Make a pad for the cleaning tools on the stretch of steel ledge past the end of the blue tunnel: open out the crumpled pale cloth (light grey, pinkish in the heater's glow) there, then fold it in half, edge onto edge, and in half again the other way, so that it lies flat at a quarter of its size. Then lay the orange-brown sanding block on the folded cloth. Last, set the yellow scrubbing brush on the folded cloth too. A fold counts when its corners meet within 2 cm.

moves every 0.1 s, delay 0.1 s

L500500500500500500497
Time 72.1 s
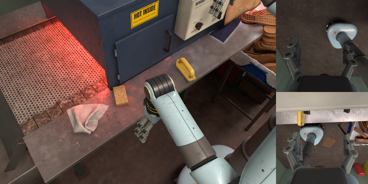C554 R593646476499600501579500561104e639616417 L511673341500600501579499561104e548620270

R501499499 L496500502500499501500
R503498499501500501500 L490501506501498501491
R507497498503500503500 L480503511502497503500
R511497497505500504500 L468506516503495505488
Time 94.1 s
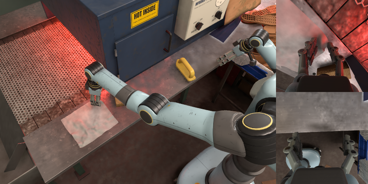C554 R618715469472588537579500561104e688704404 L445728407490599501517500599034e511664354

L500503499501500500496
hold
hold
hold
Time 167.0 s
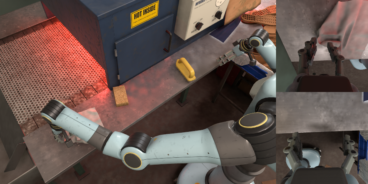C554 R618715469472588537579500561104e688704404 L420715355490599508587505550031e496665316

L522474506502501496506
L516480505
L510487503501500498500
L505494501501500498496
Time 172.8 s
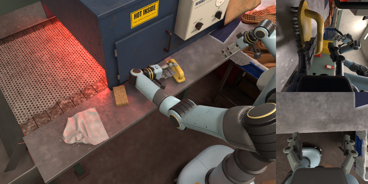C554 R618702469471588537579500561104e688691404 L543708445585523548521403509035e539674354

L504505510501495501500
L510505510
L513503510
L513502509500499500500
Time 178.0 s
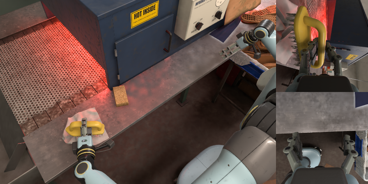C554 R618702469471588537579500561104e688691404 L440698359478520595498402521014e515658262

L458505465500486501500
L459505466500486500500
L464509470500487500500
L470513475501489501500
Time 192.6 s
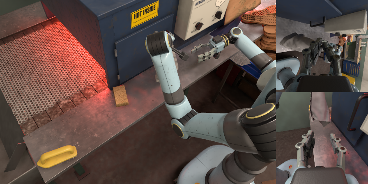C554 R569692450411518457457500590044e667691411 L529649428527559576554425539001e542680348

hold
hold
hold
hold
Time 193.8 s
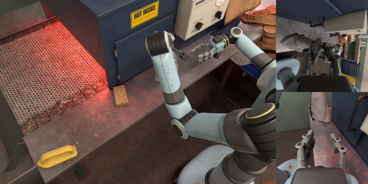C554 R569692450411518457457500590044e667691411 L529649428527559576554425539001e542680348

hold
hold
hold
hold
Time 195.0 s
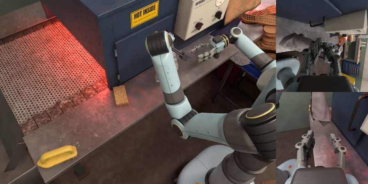C554 R569692450411518457457500590044e667691411 L529649428527559576554425539001e542680348

hold
hold
hold
hold
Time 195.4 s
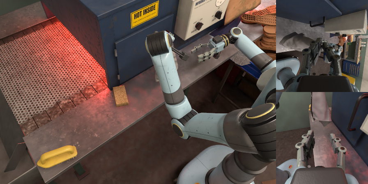C554 R569692450411518457457500590044e667691411 L529649428527559576554425539001e542680348

hold
hold
hold
hold
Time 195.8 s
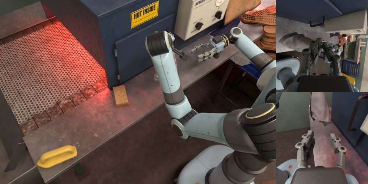C554 R569692450411518457457500590044e667691411 L529649428527559576554425539001e542680348

hold
hold
hold
R500500500499500499500 L500500500500500499500
R500500500493502496500 L500500500499498496500
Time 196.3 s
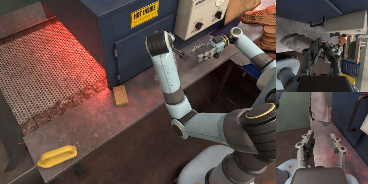C554 R569692450411518457457500590044e667691411 L529649428527559576554425539001e542680348

R500500500486503493500 L500499500497494493500
R500500499477505489500 L500499499496491488500
R500499499470506486500 L501499499495488484500
R500499499464507482500 L500500499493485481500
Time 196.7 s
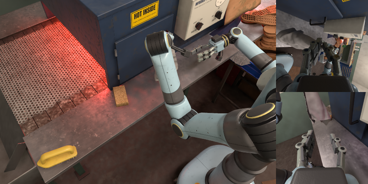C554 R569692450411518458464529588044e667691411 L529649428528559576539421547001e541680348

R500499500459508480500 L500500500492483479500
R500500500456509479500 L500500500492482477500
R500500500455510478500 L500499500492481477500
R501500500454510478500 L500499500492481476500
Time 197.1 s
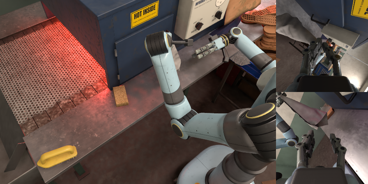C554 R568692450411518457490583555044e666691411 L529650428528559576498421562001e541680348

R501499500454509478500 L501499500492481476500
R500500500454509478500 L500500499491481476500
R500499499454509477500 L500500499491481476500
R500500499454510477500 L500500500492482476500
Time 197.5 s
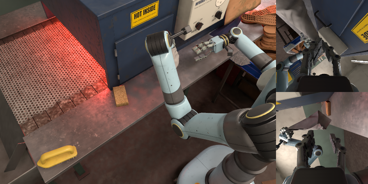C554 R568692450411518458525596488044e667691411 L529649428528559576454439565001e542680348

R500499500454510478500 L501500500492482476500
R500500500455509479500 L500499499492482477500
R500500500457509480500 L500499499492482478500
R500499499462508481500 L500499500493484480500
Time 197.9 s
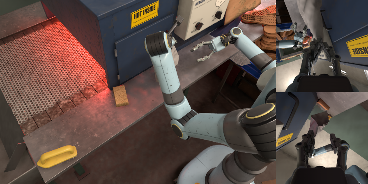C554 R568692450411518457545554429044e667691411 L529649428528559576421469553001e541680347

R501499499467507484500 L501500500494486482500
R501499500474505488500 L500500500495489486500
R500500500481504491500 L500500500496492491500
R500500500490502495500 L500499500498496495500
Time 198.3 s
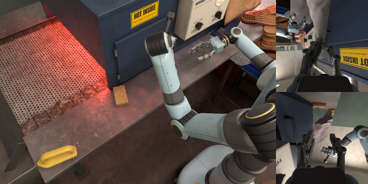C554 R569692450411518457544506410044e667691411 L529649428528559576408494538001e541680347

hold
hold
hold
hold
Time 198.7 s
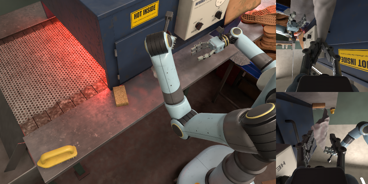C554 R569692450411518457543500410044e667691411 L529649429528559576407497537001e541680348

hold
hold
hold
hold
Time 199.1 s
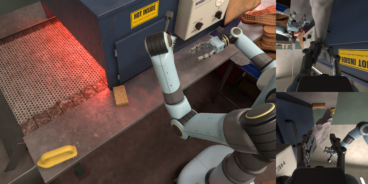C554 R569692450411518457543500410044e667691411 L529649429528559576407497537001e541680348

hold
hold
hold
hold
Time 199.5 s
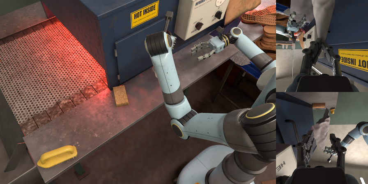C554 R569692450411518457543500410044e667691411 L529649429528559576407497537001e541680348

hold
hold
hold
hold
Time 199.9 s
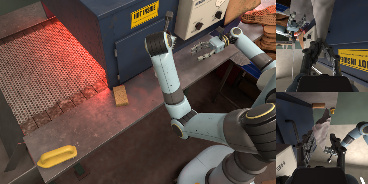C554 R569692450411518457543500410044e667691411 L529649429528559576407497537001e541680348

hold
hold
hold
hold
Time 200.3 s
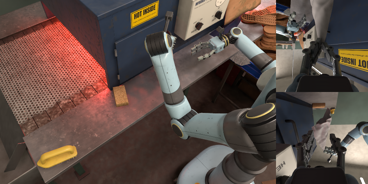C554 R569692450411518457543500410044e667691411 L529649429528559576407497537001e541680348

hold
hold
hold
hold
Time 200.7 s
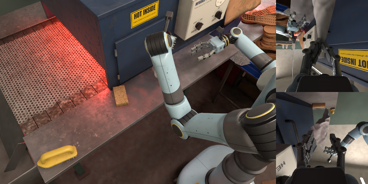C554 R569692450411518457543500410044e667691411 L529649429528559576407497537001e541680348

hold
hold
hold
hold
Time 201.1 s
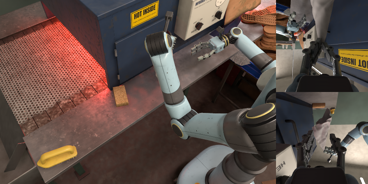C554 R569692450411518457543500410044e667691411 L529649429528559576407497537001e541680348

hold
hold
hold
hold
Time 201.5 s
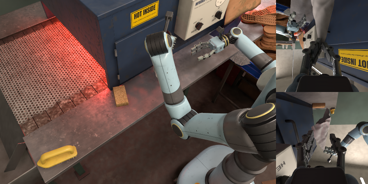C554 R569692450411518457543500410044e667691411 L529649429528559576407497537001e541680348

hold
hold
hold
hold
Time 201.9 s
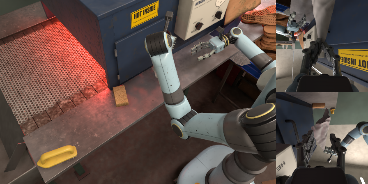C554 R569692450411518457543500410044e667691411 L529649429528559576407497537001e541680348

hold
hold
hold
hold
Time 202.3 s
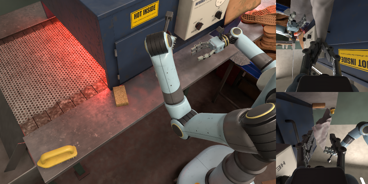C554 R569692450411518457543500410044e667691411 L529649429528559576407497537001e541680348

hold
hold
hold
R500499499499500500500 L500500499500501501500
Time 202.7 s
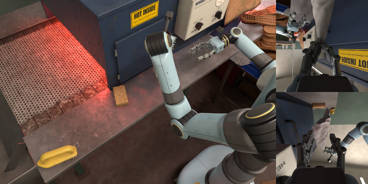C554 R569692450411518457543500410044e667691411 L529649429528559576407497537001e541680348

R499500499 L501500500501502503500
L501499500502504505500
R499501498500500501500 L501499501503505507500
R499501497500500502500 L501500501503507509500
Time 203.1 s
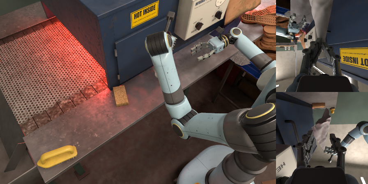C554 R568692450411517457543499410044e666691411 L529649429528559576409491540001e542680348

R499502497499500503503 L501500501504509511500
R498502497499500503503 L501499501505510512500
R498502497499500502503 L501499501505511513500
R498502497498499502496 L502500501505511513500
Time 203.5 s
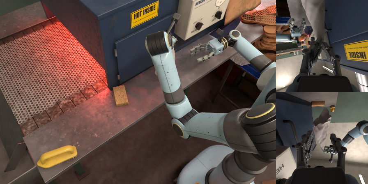C554 R567693449411513457543500410047e666692409 L529649429528559576418473551001e542680348

R498502496498499503495 L502500502505510513500
R497502496499500503500 L501500502505510512500
R497502496499500503500 L501499501505510512500
R498502496499500503500 L501499501505510513500
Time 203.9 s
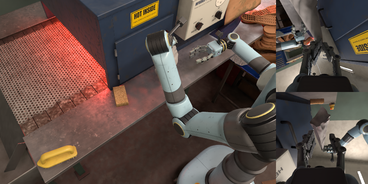C554 R566694447411509456544500410042e665692408 L530649430529558576434455560001e543680349

R498502497499500502500 L502499502505511513500
R498502497498499502500 L502500502504511513500
R498502496498499503503 L501500501504510513500
R498503496499500503503 L501500501505510513500
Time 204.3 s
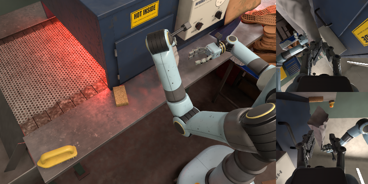C554 R565695446411504455545499411042e664692407 L530649431529559576455439565001e544680350

R498502496499500503503 L502499501505510513500
R498502496499500503495 L502500501505510513500
R498503497499500502500 L501500501505511513500
R498503497498499502500 L501499501505511512500
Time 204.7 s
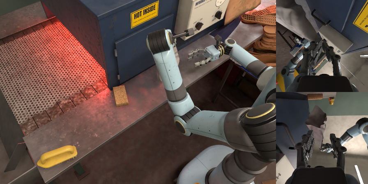C554 R564697444411499455545500411043e662693406 L531650432529558576478427565001e545680351

R497502496498499503500 L501499501505510512500
R497502496499500503500 L501500502505510513500
R498502496499500503500 L502500502505510513500
R499502496499500503500 L502499501504510513500
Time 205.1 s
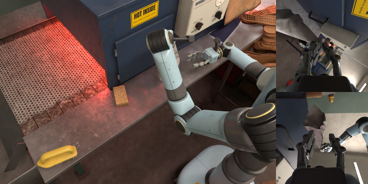C554 R563698443411495455545500411040e661693405 L531649432530558576503420560001e545679351

R498503497499500502503 L501499501504510513500
R498502497499499502500 L501500501505510512500
R498502497499499502497 L501500501505510511500
R498501498499500502500 L501500501504509510500
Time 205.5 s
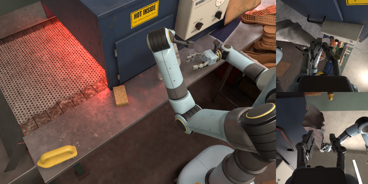C554 R562699441412491454546500411043e660693404 L532649433530559575527419552001e546679352

R499500498 L501499501503507509500
R500501499499500501500 L501499501502504506500
R500501499 L501499500501502503500
hold
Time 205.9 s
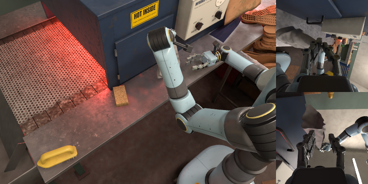C554 R562700441412488454546500411038e659693404 L532649433530559575540421546001e546679353

L500500500500501501500
hold
hold
hold
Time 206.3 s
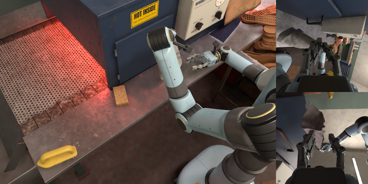C554 R562699441412488454546500411038e659693403 L532649433530559574542421546001e546678353

hold
hold
hold
hold
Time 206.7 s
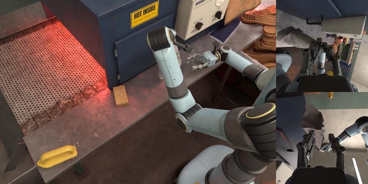C554 R562699441412488454546500411038e659693403 L532649433530559575542421546001e546678353

hold
hold
hold
hold
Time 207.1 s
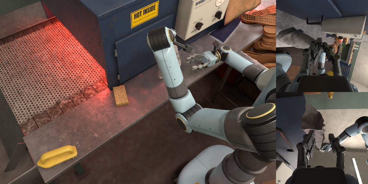C554 R562699441412488454546500411038e659693403 L532649433530559575542421546001e546678353

hold
hold
hold
hold
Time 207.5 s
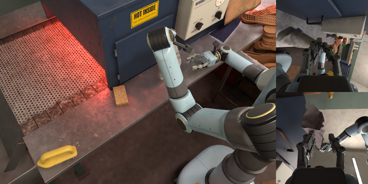C554 R562699441412488454546500411038e659693403 L532649433530559575542421546001e546678353

hold
hold
hold
hold
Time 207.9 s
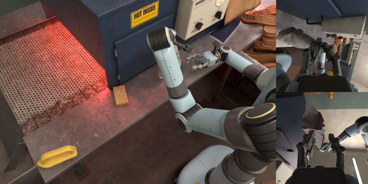C554 R562699441412488454546500411038e659693403 L532649433530559575542421546001e546678353

hold
R496498496
R491496492500499500503
R485493487500499500503
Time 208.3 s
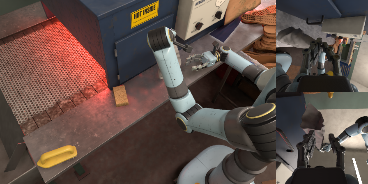C554 R560699440412488454546500411038e658693403 L532649434530559574542421546001e546678353

R480492485500499500497
R480494485
R482496488
R485497491
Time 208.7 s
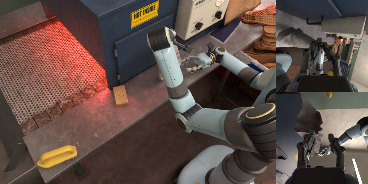C554 R552696434413488453547500412037e652693399 L532649433530559575542421546001e546678353

R486498492
R489499494
R493499496500499500491
R497499498
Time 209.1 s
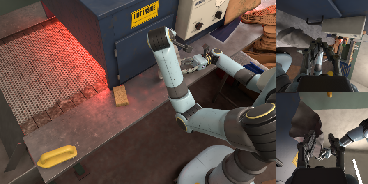C554 R547696431413488453548500412037e647693397 L532649433530559575542421546001e546678353

R499500499500500499481
hold
R501500499500500500489
hold
